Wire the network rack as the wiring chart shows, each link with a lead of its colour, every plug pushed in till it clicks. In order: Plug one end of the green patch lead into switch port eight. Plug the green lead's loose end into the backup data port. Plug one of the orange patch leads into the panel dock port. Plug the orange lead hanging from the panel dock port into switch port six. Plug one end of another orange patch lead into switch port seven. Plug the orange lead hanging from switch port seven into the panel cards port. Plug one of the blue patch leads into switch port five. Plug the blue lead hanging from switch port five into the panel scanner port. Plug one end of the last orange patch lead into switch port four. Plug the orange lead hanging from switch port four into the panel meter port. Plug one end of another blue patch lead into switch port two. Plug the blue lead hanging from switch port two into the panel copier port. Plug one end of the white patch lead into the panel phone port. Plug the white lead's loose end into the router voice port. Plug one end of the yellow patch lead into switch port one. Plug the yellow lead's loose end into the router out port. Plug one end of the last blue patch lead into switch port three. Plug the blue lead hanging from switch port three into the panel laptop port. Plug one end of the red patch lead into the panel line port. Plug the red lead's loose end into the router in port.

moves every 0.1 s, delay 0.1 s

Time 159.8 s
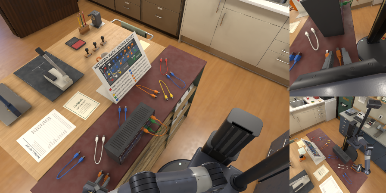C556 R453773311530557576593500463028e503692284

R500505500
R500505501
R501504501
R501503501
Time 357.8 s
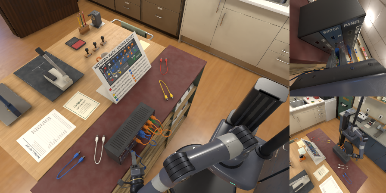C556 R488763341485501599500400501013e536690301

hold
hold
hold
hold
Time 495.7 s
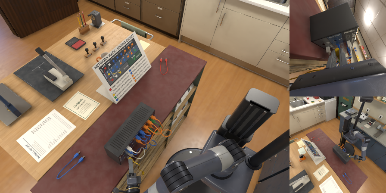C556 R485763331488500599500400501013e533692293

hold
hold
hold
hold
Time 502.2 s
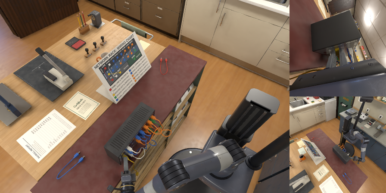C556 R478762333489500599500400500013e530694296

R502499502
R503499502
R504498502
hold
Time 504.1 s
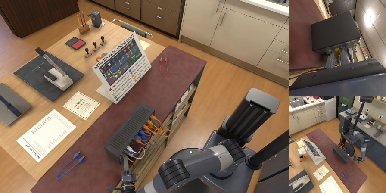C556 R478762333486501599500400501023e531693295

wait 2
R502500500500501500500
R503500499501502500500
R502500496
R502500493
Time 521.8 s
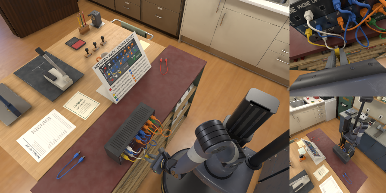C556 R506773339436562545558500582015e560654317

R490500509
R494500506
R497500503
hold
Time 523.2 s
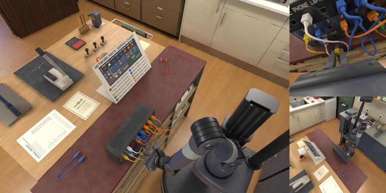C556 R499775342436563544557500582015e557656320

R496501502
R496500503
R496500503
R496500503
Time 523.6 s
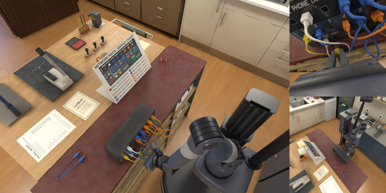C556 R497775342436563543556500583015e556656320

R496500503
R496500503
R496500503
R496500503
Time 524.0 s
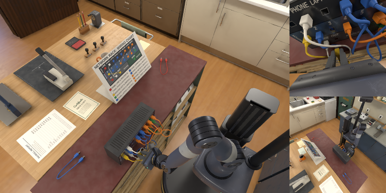C556 R495775343436563543556500583015e555657321

R495499503
R495499503
R496498504
R499497504
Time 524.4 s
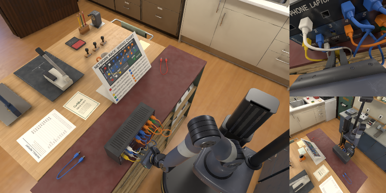C556 R493775345436563543556500583015e555657322

R501496504
R502496503
R501497503
hold
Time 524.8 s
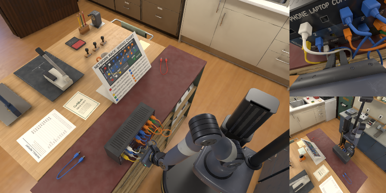C556 R493774346436563543556500583015e556656324

hold
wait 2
R500499501
R499499501
R498500501
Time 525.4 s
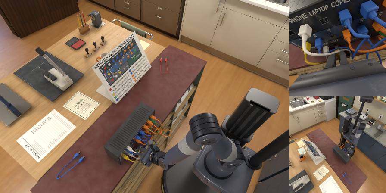C556 R493774347436563543556500583015e556656324

R498500501
R498500501
R498500501
R499500502
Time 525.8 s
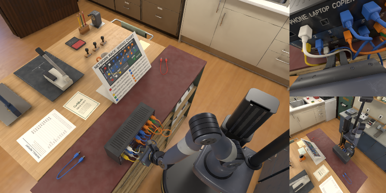C556 R492774347436563543556500583015e556656324

R499500502
R498499502
hold
R498499501
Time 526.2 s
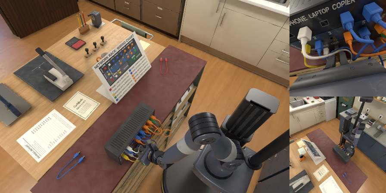C556 R491774348436563543556500583015e555656325

R497500501
hold
R498500501
R498500501
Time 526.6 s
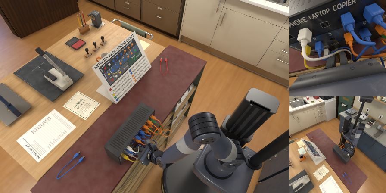C556 R491774348436563543556500583015e555657325

R497500502
hold
R497500502
hold
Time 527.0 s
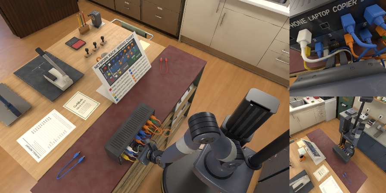C556 R490774349436563543556500583015e555657325

R497500502
R496500502
hold
R496500502
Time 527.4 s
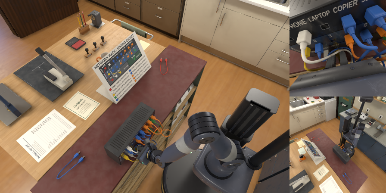C556 R490774349436564543556500583015e555657326

R495500502
R494500503
R494500503
R494500504
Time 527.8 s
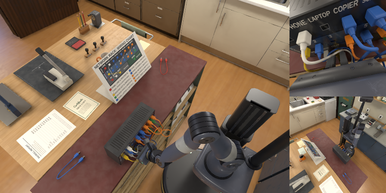C556 R489774349436564543556500583015e555657326

R494500504
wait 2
R496500502
hold
R497500502
R498500501
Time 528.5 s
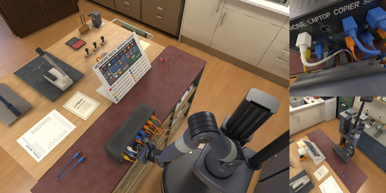C556 R489774350436564543556500583015e554657326

R500500500
R501500499
R502500499
hold
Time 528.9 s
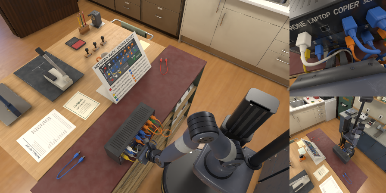C556 R489774350436563544556500583015e554657326

hold
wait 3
R502500499499500500514
R502500498499500500510
R501499499500500500500
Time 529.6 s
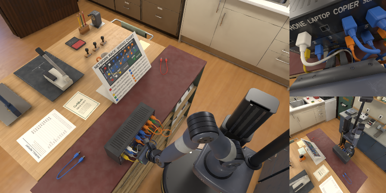C556 R489774350436563543556500583019e554657326

hold
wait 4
R501499499
R502498498
R504496497
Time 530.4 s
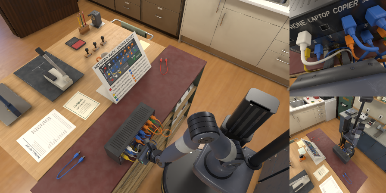C556 R489774349436563543556500583025e555657326

R506494496
R509492495
R511491494
R513489493
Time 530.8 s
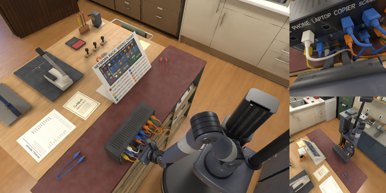C556 R491772348436563543556500583025e558655325

R515489491
R517488489
R518489488
R518487487
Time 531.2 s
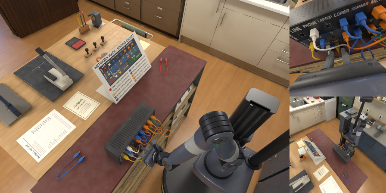C556 R498767344436563543556500583025e565651323

R518485488501501501500
R517479490502502502500
R515474492503503504504
R514470495504504505500
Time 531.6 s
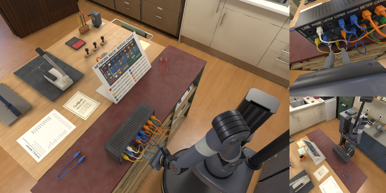C556 R505760339435561545557500582025e576646321

R512468497505505506500
R510469500504507506500
R507471504503509506500
R501472509502511506500
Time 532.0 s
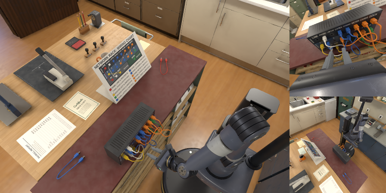C556 R511747337434553553563500578029e589643322

R496475512502512505503
R494477514501514505500
R493478516500516504500
R493480516499516503495
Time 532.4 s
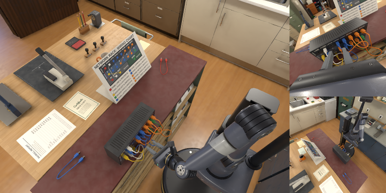C556 R510735342441547566576504565032e593642324

R493480517499516503496
R493483518499516502500
R492487518499517500500
R491492519499517499500
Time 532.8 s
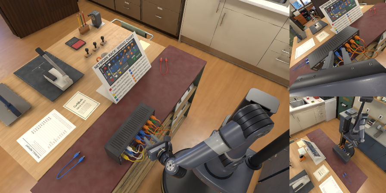C556 R507727349456546577589509545028e591642324

R490497519498516498500
R490500519498516498500
R490501518497516498500
R489501518497516498500
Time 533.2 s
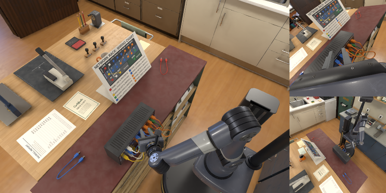C556 R503725357478549584598507521028e581645323

R489501518496515498504
R489501517495515498500
R490501517495515498500
R490501517495514499500
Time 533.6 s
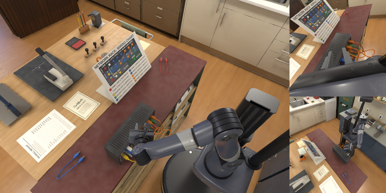C556 R498726365500555584600504497032e569649325

R491501516494514499500
R493501514494512499500
R494501513495510500503
R496500509497507500500
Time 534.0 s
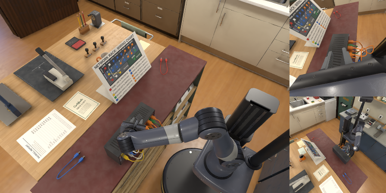C556 R494727372518562577597501477032e560654328

R497500505498504500495
R499500502499502500500
R500500501
R501499500500500500505
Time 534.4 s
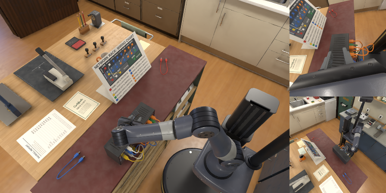C556 R492727375524565573595500469035e556656330

R501499500
hold
hold
B502500500
B510499500
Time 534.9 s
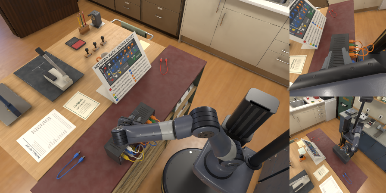C556 R492727375524565573595500469030e556656330

B521498500
B532497500
B541496500
B550494500
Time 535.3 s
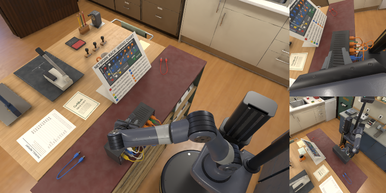C556 R487727369524565573595500469030e551656324

B556494500
B561494500
B565493500
B568493500
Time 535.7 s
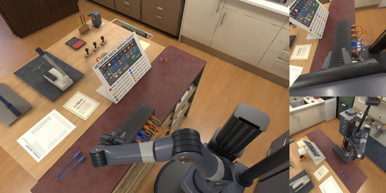C556 R472727351524565573595500469030e536656306

B567493500
B564493500
B560494500
B554495500
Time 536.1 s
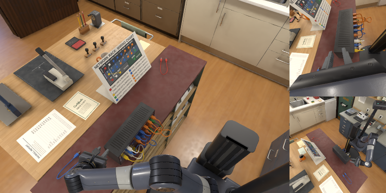C556 R453727329524565573595500469030e517656285

B545495500
B536496500
B527497500
B517498500
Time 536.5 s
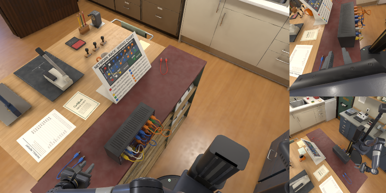C556 R439727313524564573595500469030e503656269

hold
hold
hold
hold
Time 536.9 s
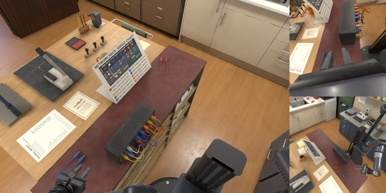C556 R437727310524565573595500469030e500656266

R499502502500501500500
R497505505501502499500
R494510509501503498500
R491514513501503498500
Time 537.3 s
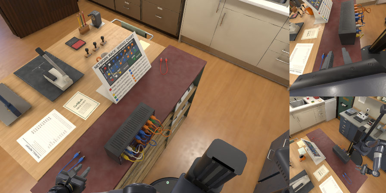C556 R436728311525564573595499468030e499657266

R489519517502504498500
R487523518503505498500
R485525518503506499500
R485525518502505499503
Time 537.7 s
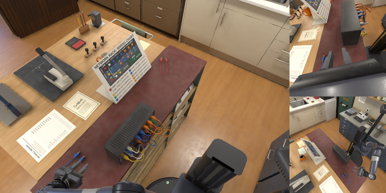C556 R431736318532561572592497462030e489665270

R486523519502505499500
R487522521503505500496
R486522521503505501500
R486522519503505501500
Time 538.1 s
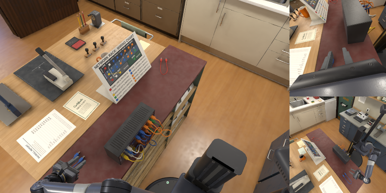C556 R424746326539558572589497454033e478677274

R486523518503504502500
R487524516503503502500
R490523513502503501500
R493522509501502500500
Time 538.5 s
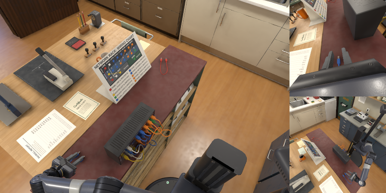C556 R418757334542556571585501448029e470691279

R496518504
R499514501500500499500
R501510500
R501505500
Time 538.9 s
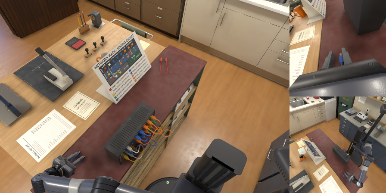C556 R416765337545555571584501446029e466700281

R501502499
hold
hold
R501499500
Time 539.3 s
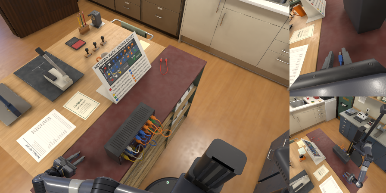C556 R416767337545555571584500446029e466701281

hold
R501500500
R500502499
R500503498
R500504498500501499500
R500504498
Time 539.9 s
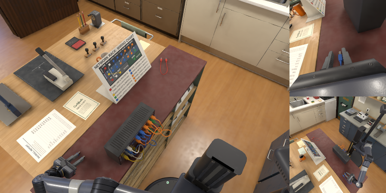C556 R415768336545555571584500446029e466702281

R500505498
R501505498
R501505498
R501504498501501500500
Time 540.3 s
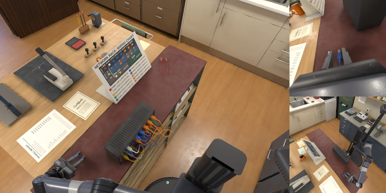C556 R415771336546555570584500446029e465705281

R500504499
R500505499
R501504499
R501504499
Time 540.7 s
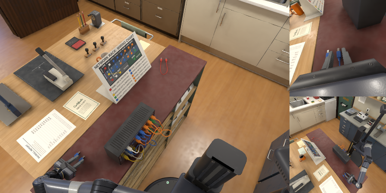C556 R415773335546554570583500445029e464707280

R501504499
R501504499
R501503500
R501502500
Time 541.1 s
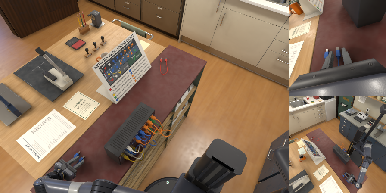C556 R415775335546554570583500445029e464708280

R501501501
hold
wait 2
R501499499500500500471
hold
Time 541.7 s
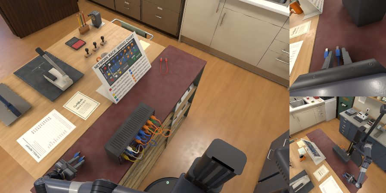C556 R415776335546554570583500445029e463709281

hold
hold
hold
hold
